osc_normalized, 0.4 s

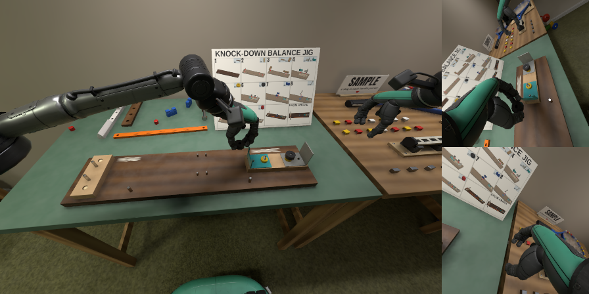R 474 -469 145, 0 -1 -100, 98 -21 0, 46, tips 15 16 124, 24 78 126, 7 77 125, -10 40 66, -21 39 59. L 453 -93 125, 0 0 -100, -40 92 0, 23, tips 16 -27 125, 24 -64 125, 7 -66 126, -10 -41 61, -21 -40 56. Base. Head -5 38. Camera 146 -8 433, 69 -7 -72, -9 -100 1

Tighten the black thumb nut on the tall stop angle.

[0.000, 0.000, 0.000, 0.000, 0.000, 0.000, 0.03, 0.000, 0.000, 0.000, 0.000, 0.000, 0.000, 0.000, 0.000, 0.000, 0.000, 0.000, 0.000, 0.000, 0.000, 0.000, -0.025, -0.343, -0.029, 0.000, 0.007, -0.149, 0.83, 0.000, 0.000, 0.000, 0.000, 0.000, 0.000, 0.000, 0.000, 0.000, 0.000, 0.000, 0.000, 0.000, 0.000, 0.000, 0.000, 0.000, 0.000, 0.000, 0.000]
